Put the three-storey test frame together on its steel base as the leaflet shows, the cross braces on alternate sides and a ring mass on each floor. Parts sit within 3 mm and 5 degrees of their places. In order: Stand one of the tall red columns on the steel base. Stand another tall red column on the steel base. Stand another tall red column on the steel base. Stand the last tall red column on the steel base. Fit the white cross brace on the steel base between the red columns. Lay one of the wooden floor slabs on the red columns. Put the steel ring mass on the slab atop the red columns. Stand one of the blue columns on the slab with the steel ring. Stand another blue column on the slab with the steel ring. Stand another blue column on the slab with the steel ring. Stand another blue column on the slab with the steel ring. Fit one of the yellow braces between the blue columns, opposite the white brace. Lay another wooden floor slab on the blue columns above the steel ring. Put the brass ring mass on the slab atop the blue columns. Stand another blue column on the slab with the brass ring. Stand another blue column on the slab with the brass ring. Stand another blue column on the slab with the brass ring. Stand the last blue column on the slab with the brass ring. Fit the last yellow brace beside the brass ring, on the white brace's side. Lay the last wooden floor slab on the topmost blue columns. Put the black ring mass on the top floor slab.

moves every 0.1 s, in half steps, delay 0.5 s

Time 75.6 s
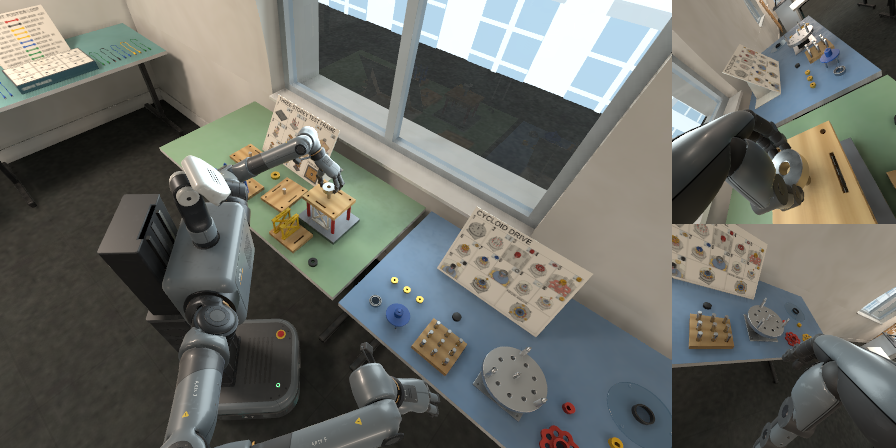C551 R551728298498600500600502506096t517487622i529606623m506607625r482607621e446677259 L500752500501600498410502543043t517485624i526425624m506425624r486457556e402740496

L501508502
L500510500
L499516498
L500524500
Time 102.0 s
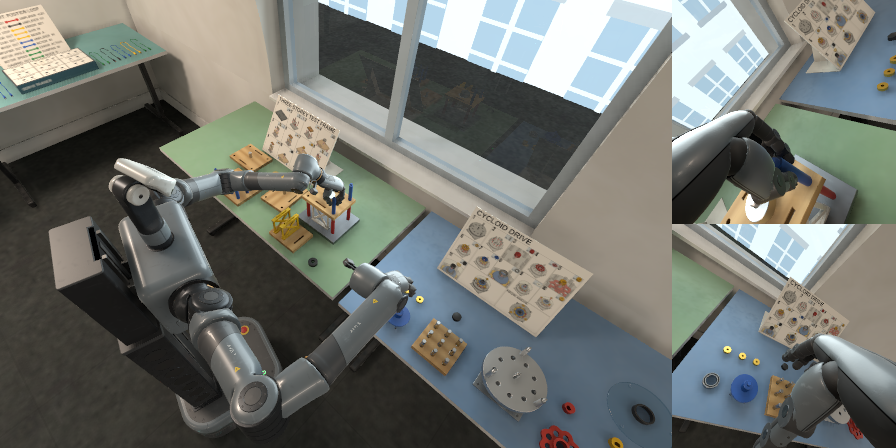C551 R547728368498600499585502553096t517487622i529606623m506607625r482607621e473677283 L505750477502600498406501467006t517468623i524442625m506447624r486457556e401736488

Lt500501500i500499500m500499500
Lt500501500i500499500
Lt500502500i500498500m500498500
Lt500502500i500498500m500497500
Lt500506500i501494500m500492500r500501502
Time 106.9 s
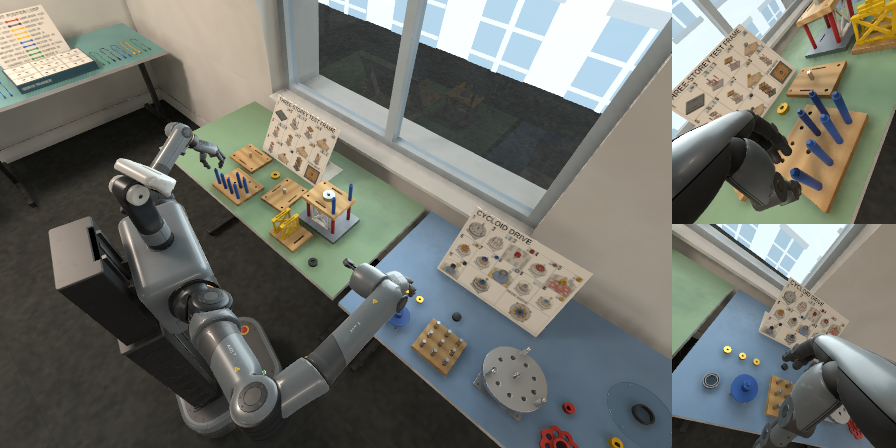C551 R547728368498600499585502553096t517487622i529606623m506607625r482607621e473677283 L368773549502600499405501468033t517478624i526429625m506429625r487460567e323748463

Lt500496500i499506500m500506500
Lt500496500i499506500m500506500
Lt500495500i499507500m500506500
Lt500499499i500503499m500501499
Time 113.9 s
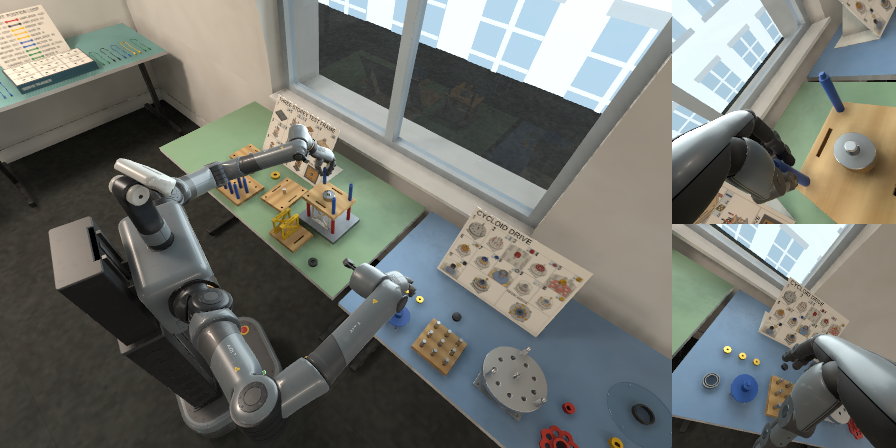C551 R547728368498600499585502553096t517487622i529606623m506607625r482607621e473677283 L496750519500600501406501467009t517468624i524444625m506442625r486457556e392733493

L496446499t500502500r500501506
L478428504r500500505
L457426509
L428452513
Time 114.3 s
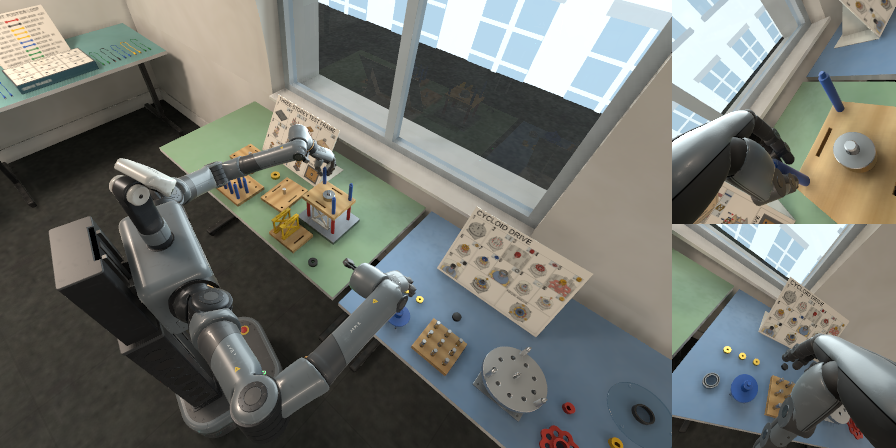C551 R547728368498600499585502553096t517487622i529606623m506607625r482607621e473677283 L496751519500600501406500467016t517472624i525440625m506438625r486457557e392733493

L402482516
L392504520
L392514520498500501500
L396520518
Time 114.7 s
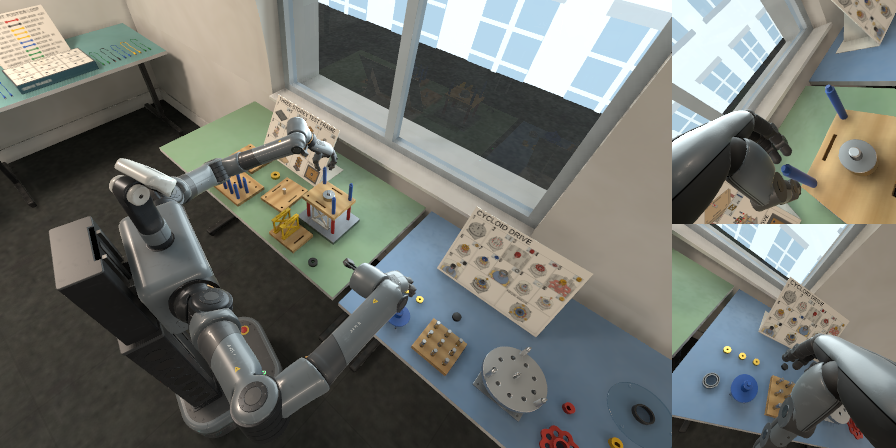C551 R547728368498600499585502553096t517487622i529606623m506607625r482607621e473677283 L494741520500600501406501467033t517478624i526429624m506429625r487460565e392729495

L397524520498500501500
L397528520
L397530520e420526467
L395530521e424528461
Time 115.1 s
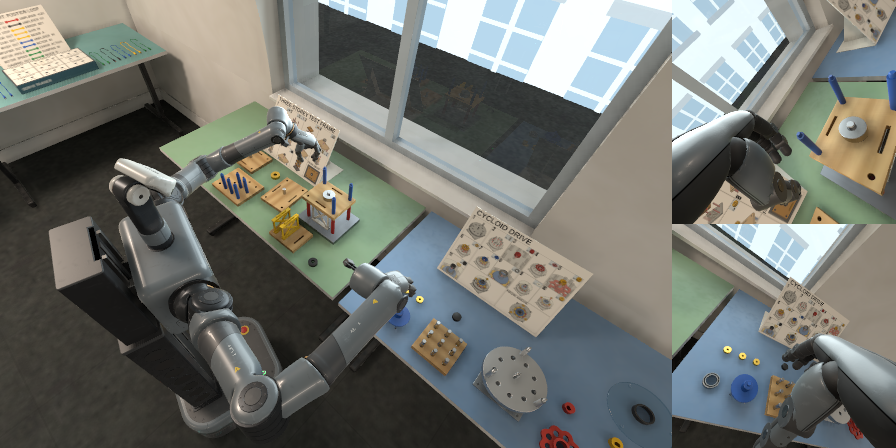C551 R547728368498600500585502553096t517487622i529606623m506607625r482607621e473677283 L475735523501600501406501467033t517478624i526429624m506429625r487460566e377730498

L395530521498502501500
L393528517
L395528515
L395532515
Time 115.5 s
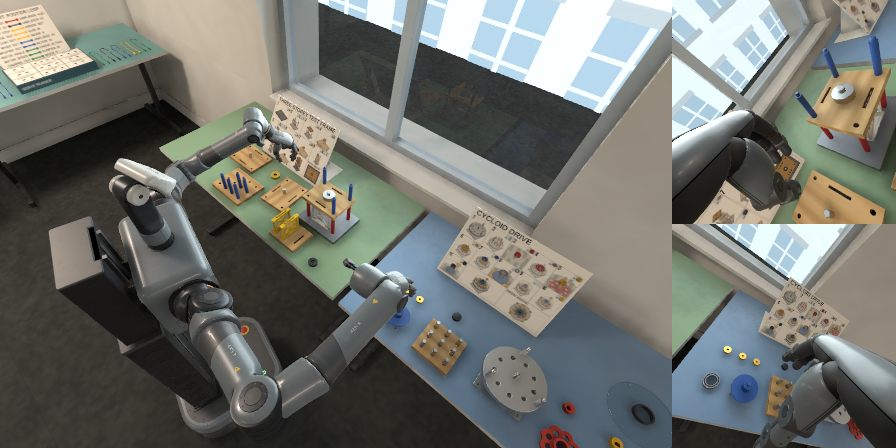C551 R547728368498600500585502553096t517487622i529606623m506607625r482607621e473677283 L452739527502600500406502467033t517478624i526429624m506429625r487460566e356734494

L395534516
L396538518
L397540520
L397542522498500501500
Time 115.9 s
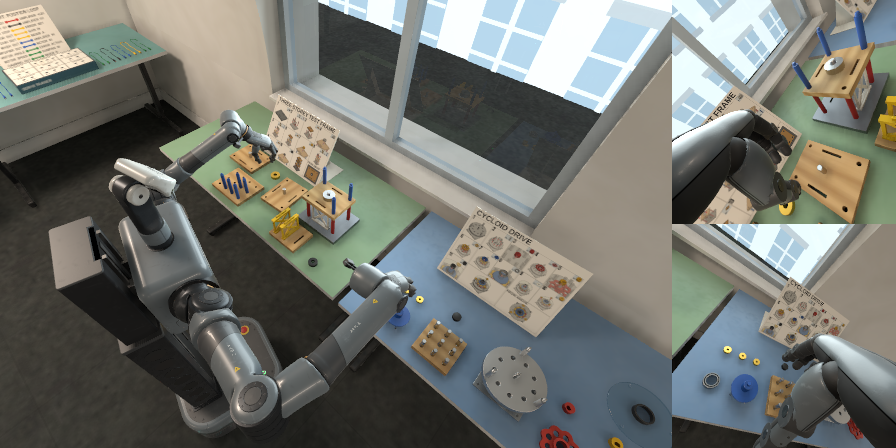C551 R547728368498600499585502553096t517487622i529606623m506607625r482607621e473677283 L429745531502600500405502468033t517478624i526429624m506429625r487460566e340740485

L397544522
L403548520
L415552518
L445550511
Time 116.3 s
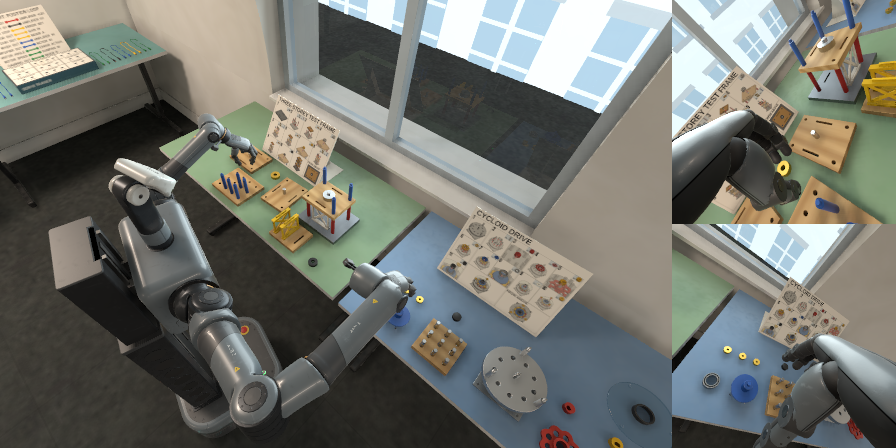C551 R547728368498600500585502553096t517487622i529606623m506607625r482607621e473677283 L407752535502600500405502468033t517478624i526429624m506429625r487460566e329745473

L472542506
L490526502
hold
L500500500
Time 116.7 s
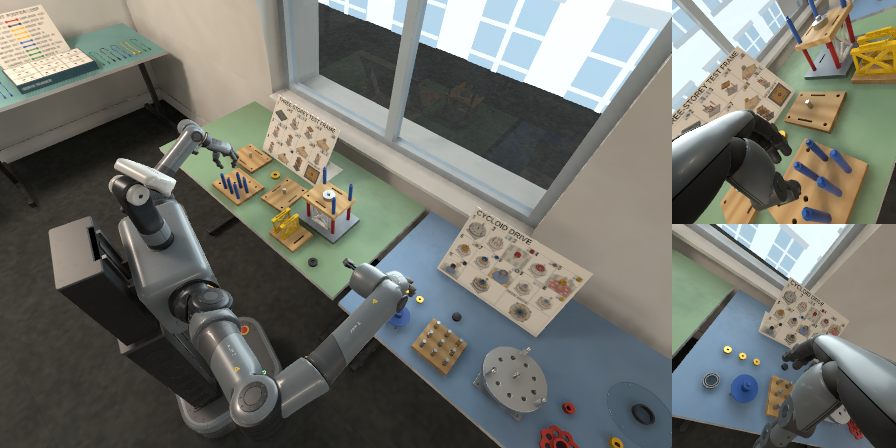C551 R547728368498600500585502553096t517487622i529606623m506607625r482607621e473677283 L384762539502600499405502468033t517478624i526429624m506429625r487460566e322747463

hold
L500504500t500497500i500502500m500503500
L500526500t500495500i500504500m500505500
L502550499500502500500t500495500m500505500
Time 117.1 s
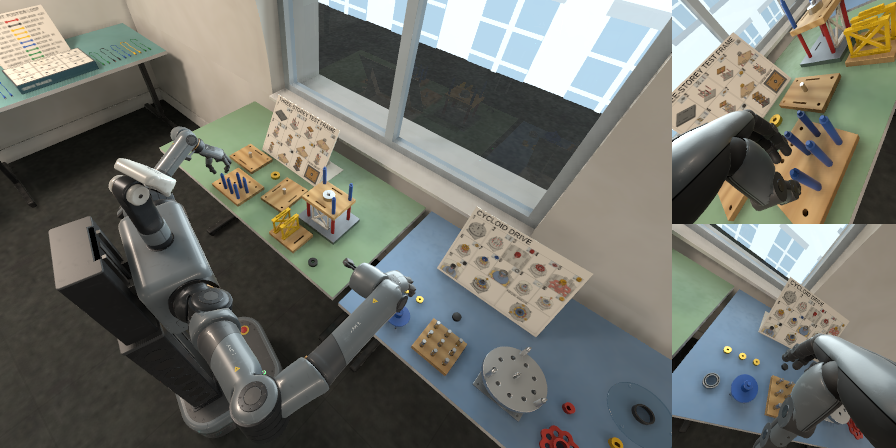C551 R547728368498600499585502553096t517487622i529606623m506607625r482607621e473677283 L376771541502600499405502468033t517478624i526429624m506429625r487460566e321749459

L502554499t500495500i500504500m500505500
L500544500t500496500i500504500m500505500
L500524500t500496500i500504500m500505500
L500506500t500496500i500504500m500505500
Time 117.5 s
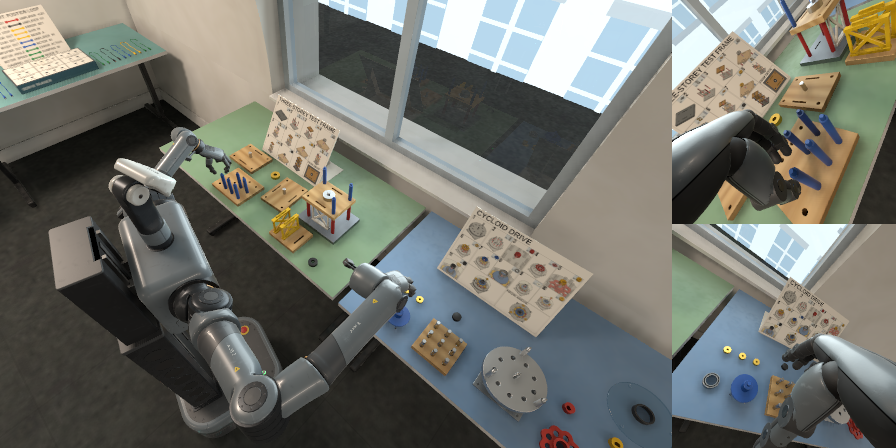C551 R547728368498600499585502553096t517487622i529606623m506607625r482607621e473677283 L376772541502600499405501468030t517477624i526429624m506430625r487460566e321749459

Lt500496500i500504500m500505500
Lt500496500i500504500m500505500
Lt500496500i500504500m500506500
Lt500501500i500505500m500500499
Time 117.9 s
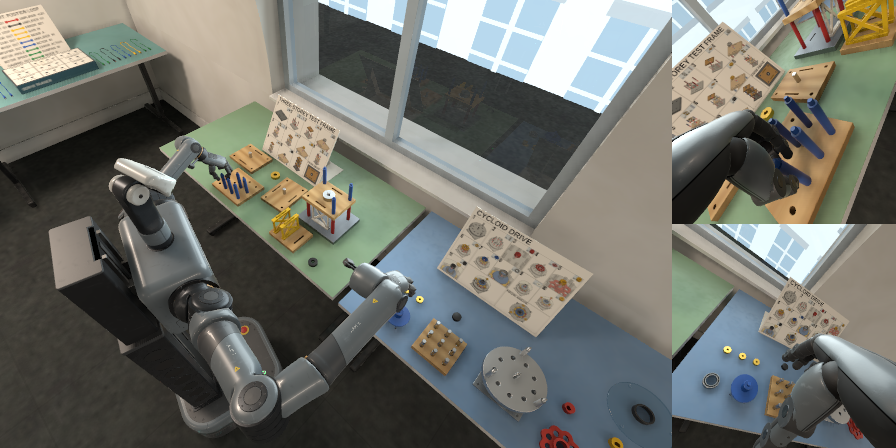C551 R547728368498600499585502553096t517487622i529606623m506607625r482607621e473677283 L376783541502600499405501468019t517471624i525434624m506436625r487460566e322752457

Li500505500
Li500503500m500499499
Lt501492498i500500499m500505499
Lt501488497i500501499m500507499r500500497
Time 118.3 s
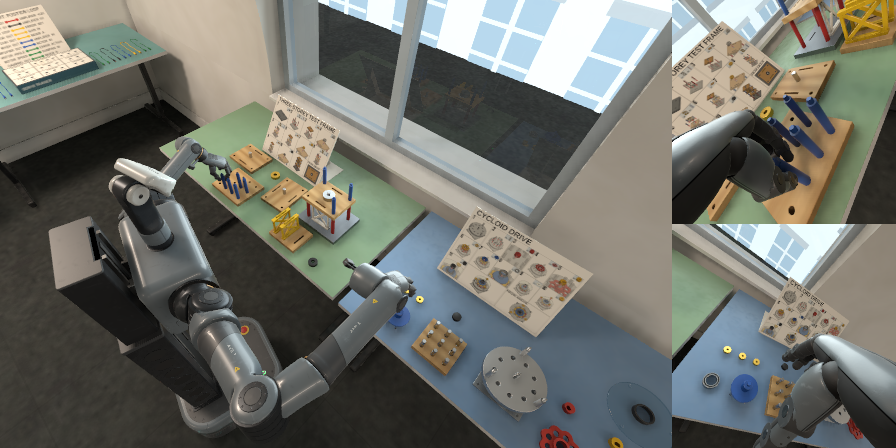C551 R547728368498600499585502553096t517487622i529606623m506607625r482607621e473677283 L376783541502600499405501468011t517467624i525439625m506441625r487460566e322752456

Lt501490498m500505499
Lt500491498i500503499m500506498
Lt500490497i500504498r500500497
Lm500507497
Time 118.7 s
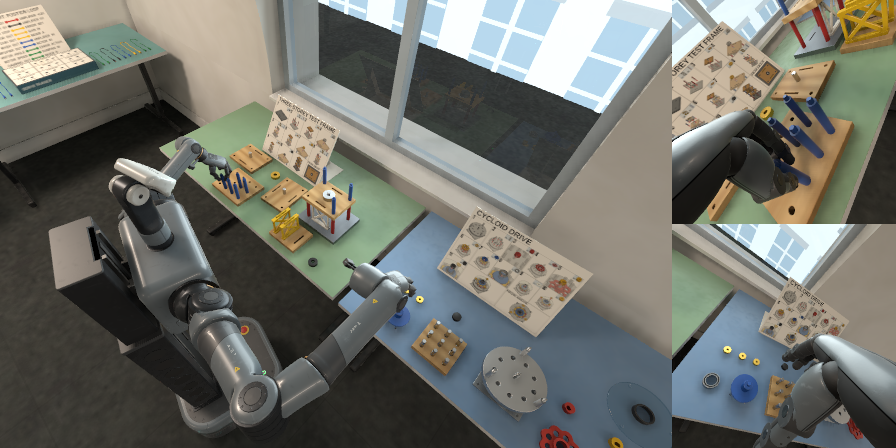C551 R547728368498600499585502553096t517487622i529606623m506607625r482607621e473677283 L376783541502600499405501468011t517469624i524443625m506441624r487460566e322752456

Li500504499r500500497
Lr500500497
L500492500t501490497
L501482502t501489497r500499497
L501464502m500508497
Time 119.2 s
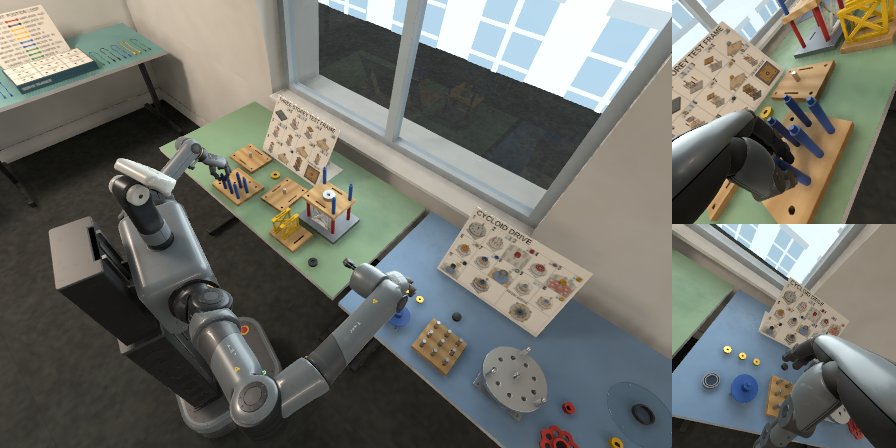C551 R547728368498600499585502553096t517487622i529606623m506607625r482607621e473677283 L376783541502600499405501468007t517466624i525442624m506442625r487459563e322752456

L502448499r500499498
L505428496t500488496i500505498m500508496r500499499
L511414494500502500500t500487496m500508496r500499499
L526418491499506498500
L536434487500508500500
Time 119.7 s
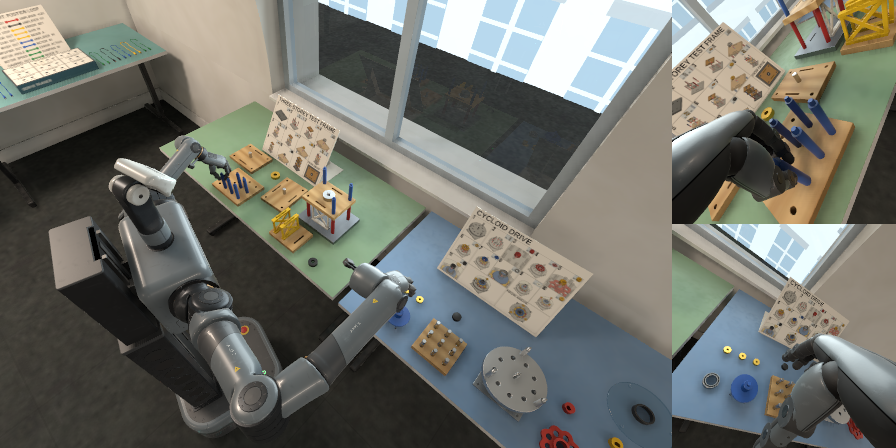C551 R547728368498600499585502553096t517487622i529606623m506607625r482607621e473677283 L376781541502600499405501468007t517466624i524442624m506442625r487459559e322751457

L526462491m500509496
L511486496
hold
hold
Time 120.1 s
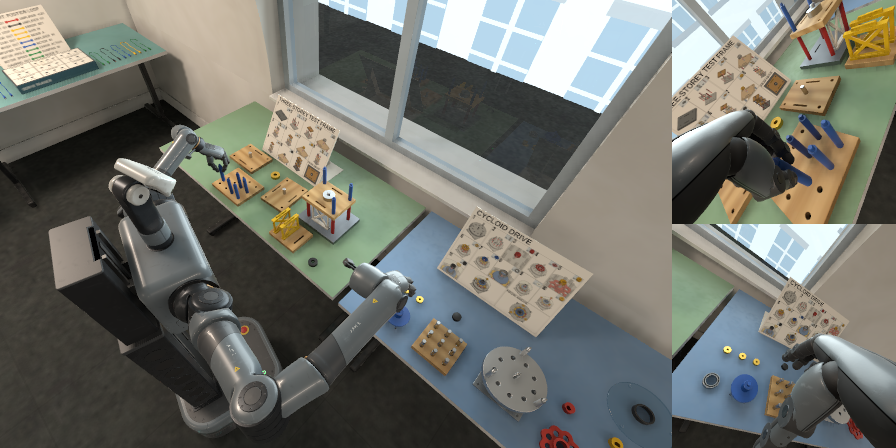C551 R547728368498600499585502553096t517487622i529606623m506607625r482607621e473677283 L378766540502600500405502469007t517466624i524442624m506443625r487458557e321748461

L528494490499508498500
L560484476499514498500
L582480468500518500500
L593478462500520500500
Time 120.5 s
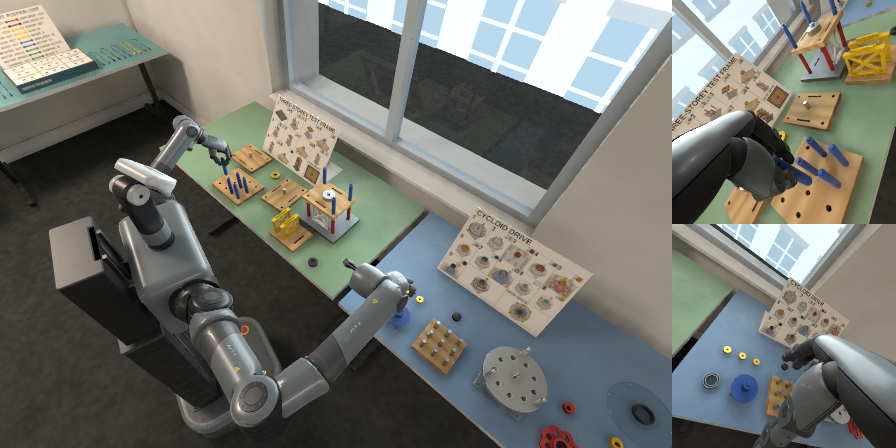C551 R547728368498600499585502553096t517487622i529606623m506607625r482607621e473677283 L383757539502600500404501472007t517466624i524442624m506443625r486457557e322745465

L598474458500522500500
L597472457502522499500
L598472458501522497500
L600472460499522498500
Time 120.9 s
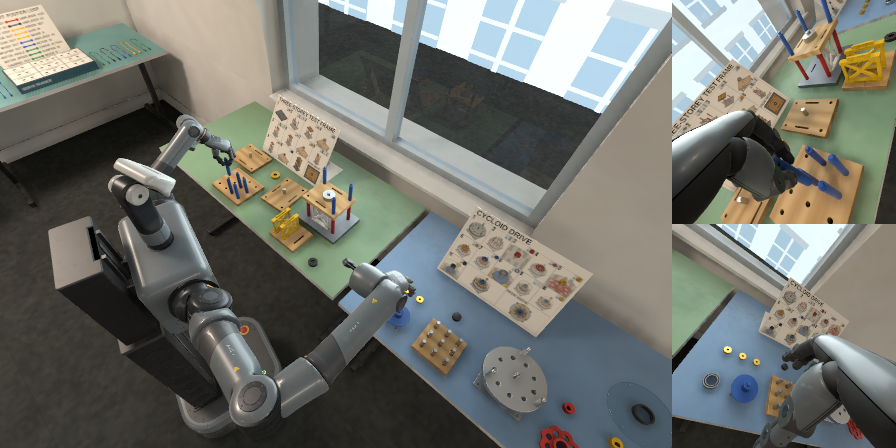C551 R547728368498600499585502553096t517487622i529606623m506607625r482607621e473677283 L389755536503600499403502477007t517466624i524442624m506443625r486457557e323745467

L603476461499522498500
L603478461501522497500
L603478461501522497500
L602480459499522498500
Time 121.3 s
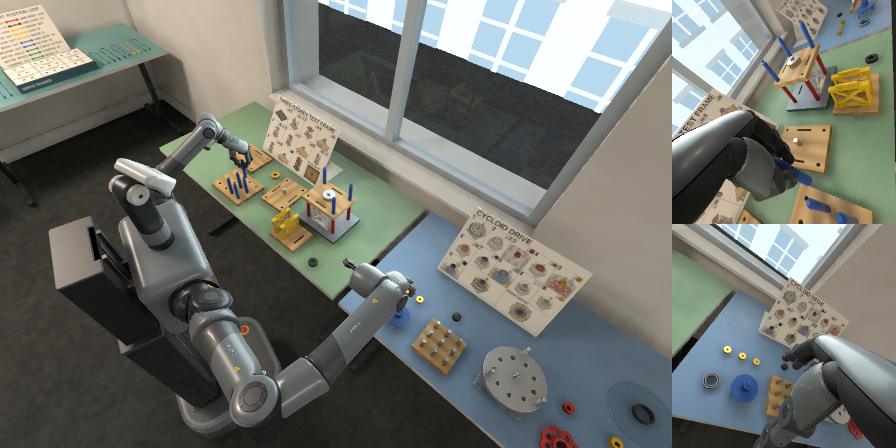C551 R547728368498600499585502553096t517487622i529606623m506607625r482607621e473677283 L410750528502600499400502493007t517466624i524442624m506443625r486457557e330742476

L601480457499522498500
L602480459501522496500e587490528
L602484459501522496500i500504499m500510495e592494520
L600490460499522498500
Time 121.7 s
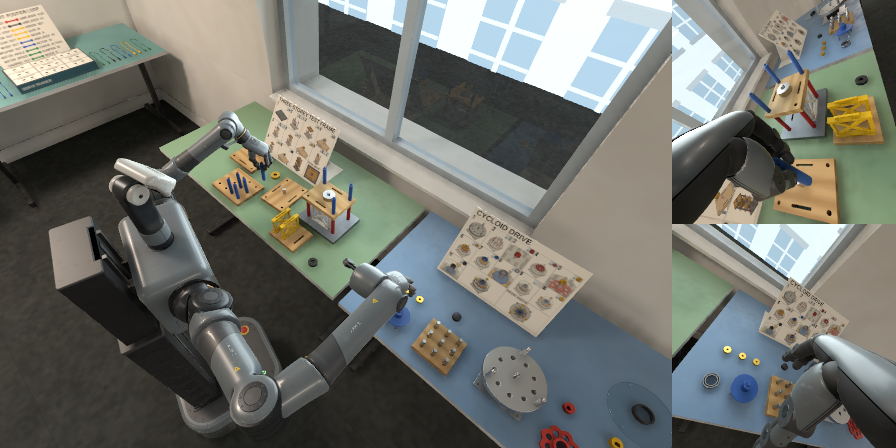C551 R547728368498600499585502553096t517487622i529606623m506607625r482607621e473677283 L432745519502600499401502510007t517466624i524442624m506443625r486457557e341738487

L593504464499522498500
L581522471501518497500
L549532482501510497500
L518534491
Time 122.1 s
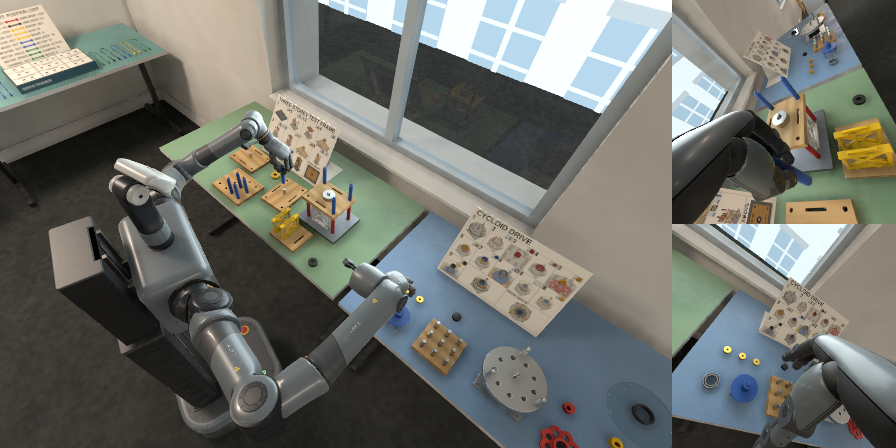C551 R547728368498600499585502553096t517487622i529606623m506607625r482607621e473677283 L455741510502600499404502527007t517466624i524442624m506443625r486457557e358733495

L503524497
L500508500499500498500
hold
hold
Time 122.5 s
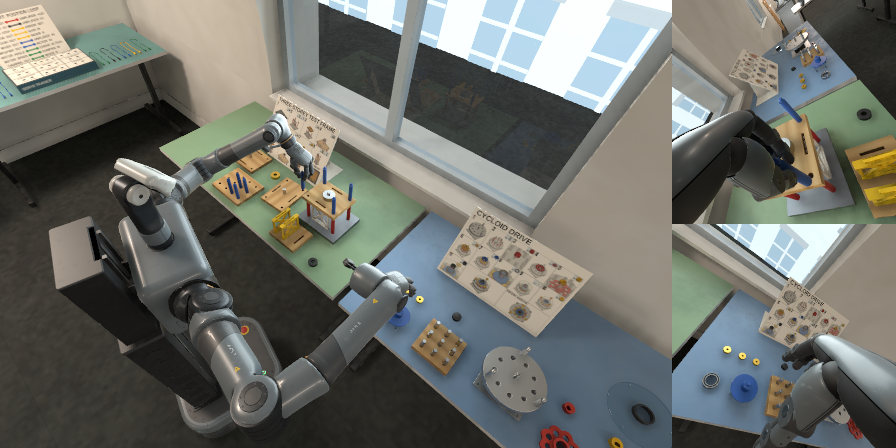C551 R547728368498600499585502553096t517487622i529606623m506607625r482607621e473677283 L475742503502600499409502542007t517466624i524442624m506443625r486457557e377732497

L502500499
L503500497
L504502499
L500504500
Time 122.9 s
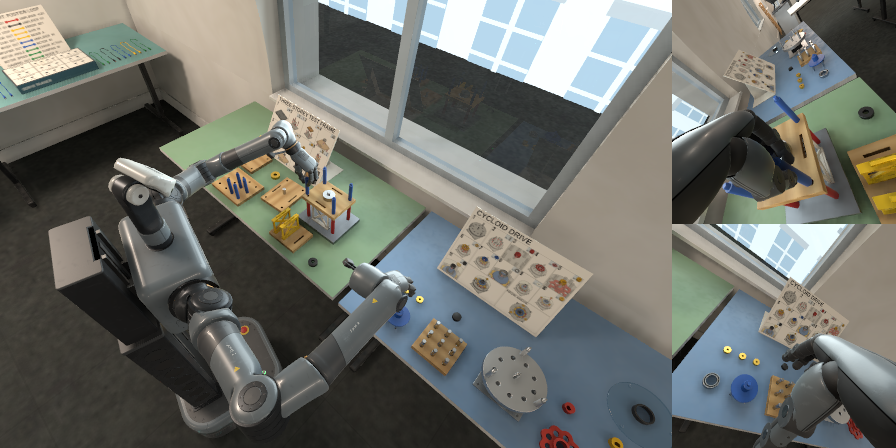C551 R547728368498600499585502553096t517487622i529606623m506607625r482607621e473677283 L477746502503600499410503543007t517466624i524442624m506443625r486457557e378734496

L498510501
L498514501
L500514500
L500510500
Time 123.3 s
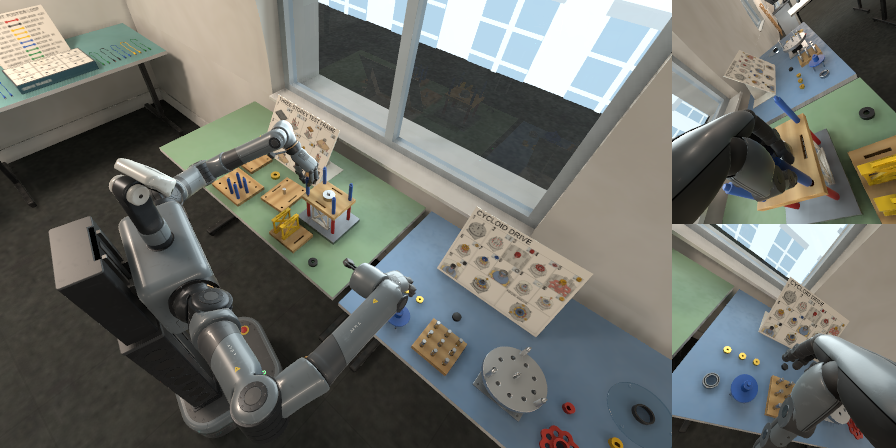C551 R547728368498600499585502553096t517487622i529606623m506607625r482607621e473677283 L478746502503600498410503543007t517466624i524442624m506443625r486457557e378734496

hold
hold
hold
Lt500494498i500502499m500505497
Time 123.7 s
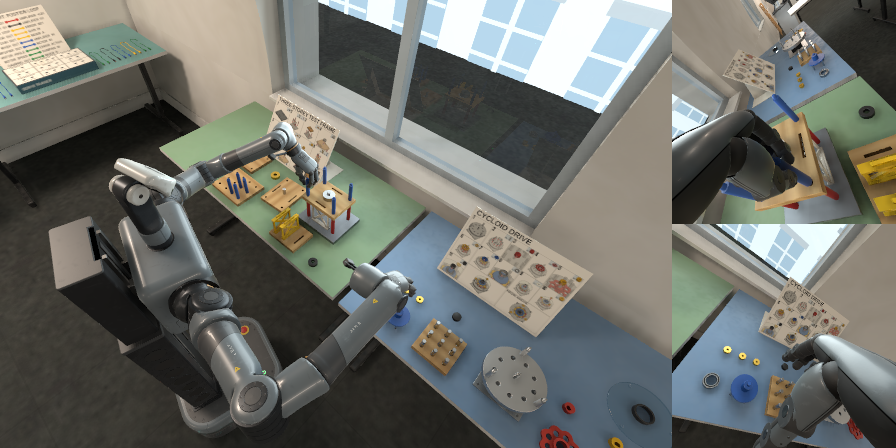C551 R547728368498600499585502553096t517487622i529606623m506607625r482607621e473677283 L478749502503600498410503543007t517466624i524442624m506443625r486457557e378734495

L498496501t500500499i500501500m500501500
Lt500501500i500499500m500499500
Lt500501500i500498500m500498500
Lt500501500i500497500m500498500
Lt500502500i500497500m500497500
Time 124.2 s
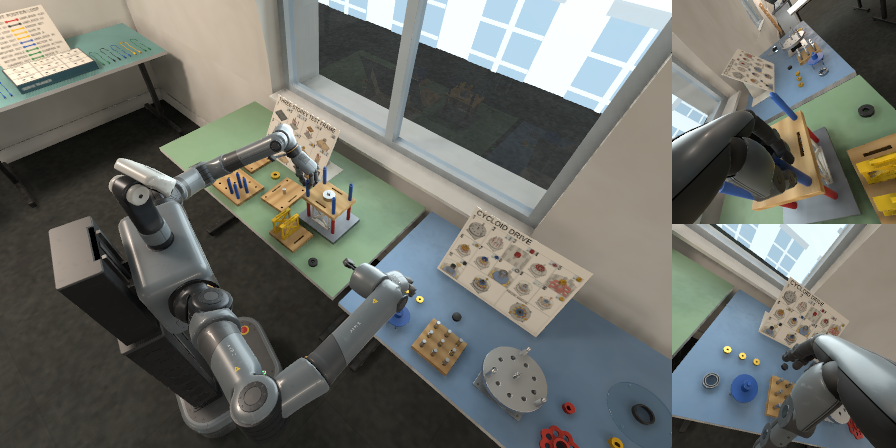C551 R547728368498600499585502553096t517487622i529606623m506607625r482607621e473677283 L478750502503600498410503543007t517466624i524442624m506443625r486457557e378735495

Lt500508500i501491500m500490499r500501504
L500494500t500509500i501490500m500488499r500502506
L500470500m500491500r500503507
L499448498500502500500m500496500r500501506
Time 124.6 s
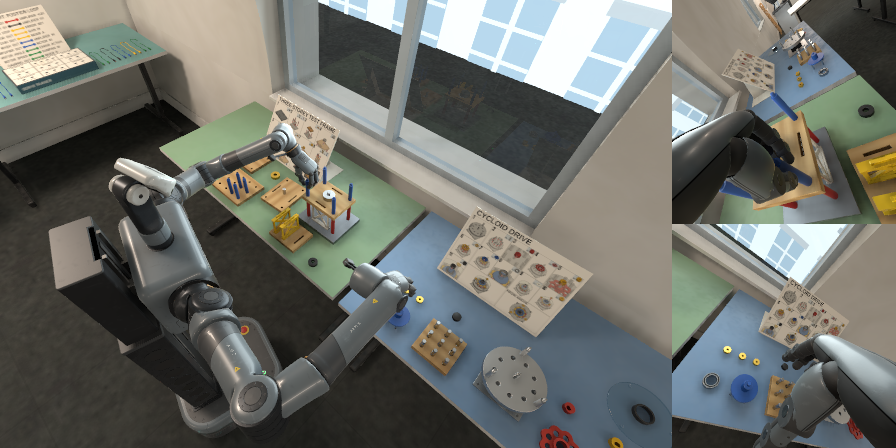C551 R547728368498600499585502553096t517487622i529606623m506607625r482607621e473677283 L478750502503600498410503543010t517468624i525441624m506441625r486457557e378735495

L487446481500506500500t500501500r500500504
L471464460500512500500i500499500
L458506443501518502500
L451548435499520503500r500500501
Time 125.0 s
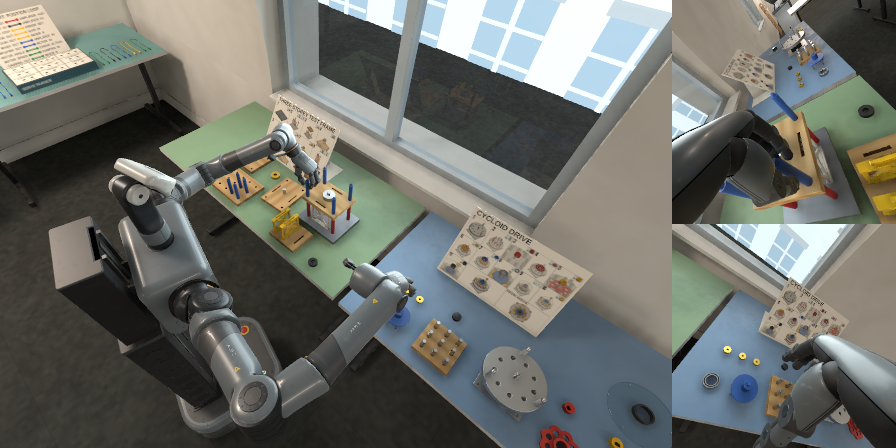C551 R547728368498600499585502553096t517487622i529606623m506607625r482607621e473677283 L478749502503600498410503543024t517474624i525433624m506433624r487459560e378735495

L450572433499520503500
L454580436499520503500
L461586444499518503500
L469586456499514503500
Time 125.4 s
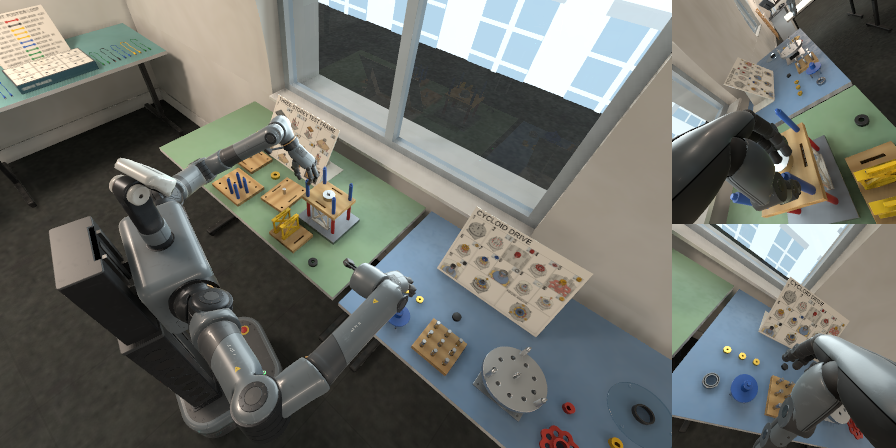C551 R547728368498600499585502553096t517487622i529606623m506607625r482607621e473677283 L475739497503600499412503547032t517478624i526429624m506429624r487460566e378732497

L482574473498508501500
L491556488
L497530497
L500508500
